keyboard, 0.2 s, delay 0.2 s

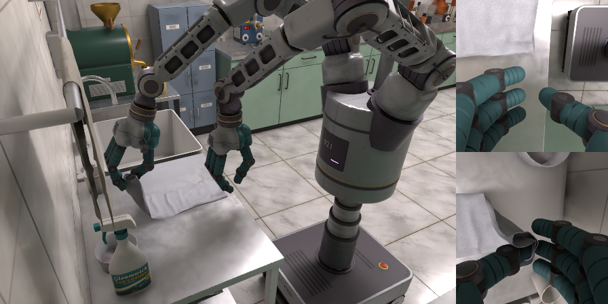R -361 665 924, -34 93 -16, -84 -37 -40, 0, tips 0 -15 230, 37 12 233, 0 14 234, -37 13 234. L 9 712 980, 2 100 0, 90 -2 43, 20, tips 0 26 232, 37 -23 234, 0 -22 234, -37 -23 234. Camera 1695, 0 52 86, 100 0 0

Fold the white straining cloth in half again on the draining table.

R> x1 L> a27 f9 w18
